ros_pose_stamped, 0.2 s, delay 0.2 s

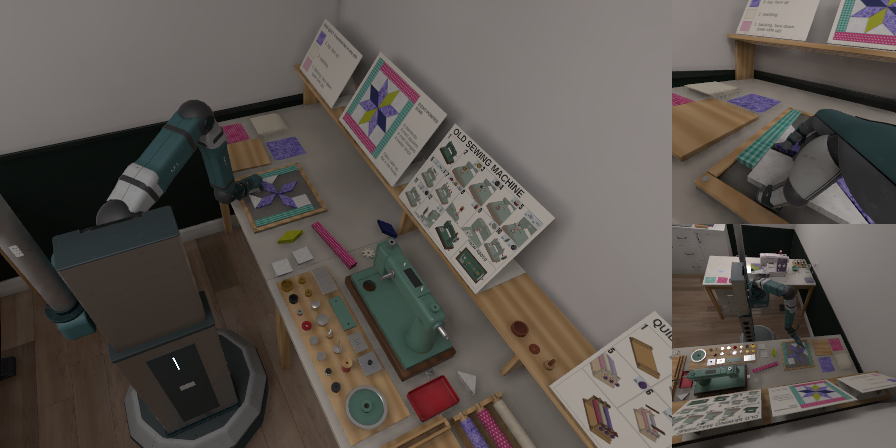R 447 -430 30, 59 -9 -81, 10 -98 17, 40, tips 15 9 125, 15 85 126, 7 43 75. Base. Camera -788 -116 1247, 57 -33 -75, -44 -90 7
pose: {position: {x: 0.4471, y: -0.4299, z: 0.0296}, orientation: {x: 0.948, y: 0.073, z: 0.303, w: 0.068}}
gripper: {position: 0.0398}
thumb: {thumb_x: 0.0152, thumb_y: 0.0092, thumb_z: 0.1247}
index: {index_x: 0.0148, index_y: 0.0846, index_z: 0.1257}
middle: {middle_x: 0.0065, middle_y: 0.0434, middle_z: 0.0745}
base: {forward: 0.0000, left: 0.0000, turn_left: 0.000}

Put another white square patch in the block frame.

pose: {position: {x: 0.4477, y: -0.4364, z: 0.0296}, orientation: {x: 0.948, y: 0.072, z: 0.303, w: 0.070}}
gripper: {position: 0.0401}
thumb: {thumb_x: 0.0150, thumb_y: 0.0098, thumb_z: 0.1247}
index: {index_x: 0.0149, index_y: 0.0841, index_z: 0.1257}
middle: {middle_x: 0.0065, middle_y: 0.0434, middle_z: 0.0738}
